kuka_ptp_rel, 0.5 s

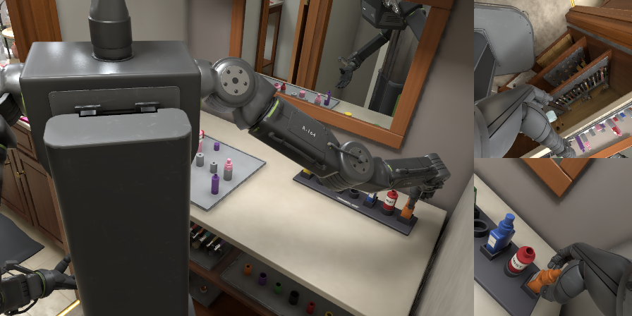R joints -35 48 68 42 74 -50 -41, 75 -807 905, 0 0 -100, 66 -75 0, 31, tips 12 17 104, 20 61 105, 5 61 105, -8 34 54, -18 33 49. L joints -54 7 2 97 107 -50 55, 146 114 815, 64 -73 22, -5 25 97, 81, tips 13 10 103, 18 -89 104, 3 -90 105, -11 -90 102, -24 -88 86. Torso joints 848. Base. Camera -620 -2 1621, 78 -28 -56, -28 -96 8

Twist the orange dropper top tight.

R: PTP_REL {A1 0.05, A2 0.08, A3 -0.06, A4 -0.16, A5 0.07, A6 0.02, A7 -0.09}
R: GRIP(22.9)
R: SET_thumb({thumb_x 0.2, thumb_y 4.0, thumb_z 0.1})
R: SET_index({index_x 0.0, index_y -4.1, index_z 0.0})
R: SET_middle({middle_x 0.0, middle_y -3.8, middle_z 0.1})
